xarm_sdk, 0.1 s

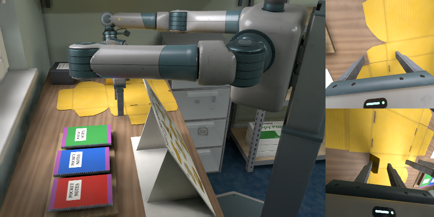R 751 -126 846, -26 31 -91, -57 71 40, 54. L 601 57 811, 5 -6 -100, 63 -78 8, 112. Base. Camera -84 1063 1492, 37 -78 -50, -90 -44 3
right.set_servo_cartesian([750.9, -126.0, 846.3, 156.2, -0.1, -141.0])
right.set_gripper_position(357)
left.set_servo_cartesian([601.0, 56.8, 810.8, 175.3, -0.1, 38.9])
left.set_gripper_position(746)
base.move(0.0, 0.0, 0.0)

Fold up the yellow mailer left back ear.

right.set_servo_cartesian([765.2, -142.3, 826.7, 170.8, -0.3, -141.0])
left.set_servo_cartesian([599.3, 57.8, 809.8, 175.4, 0.1, 38.9])
base.move(-0.1, 0.0, 0.0)
